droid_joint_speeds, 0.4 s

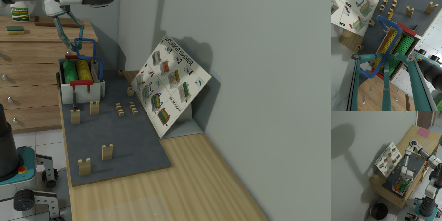R joints 102 21 -91 127 -99 99 108, 376 -15 196, 35 -12 -93, -93 4 -36, 3, tips 0 -16 199, 3 3 198, -4 2 199. Torso joints 367. Base. Camera 245 -1051 635, 42 71 -57, 90 -41 16

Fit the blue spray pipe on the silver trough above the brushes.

[-0.07, 0.00, -0.07, 0.03, -0.12, -0.04, 0.02, 0.99, 0.000, 0.000, 0.000, 0.000, 0.000, 0.000, 0.000, 0.000, 0.000, 0.000, 0.000, 0.000, 0.000]
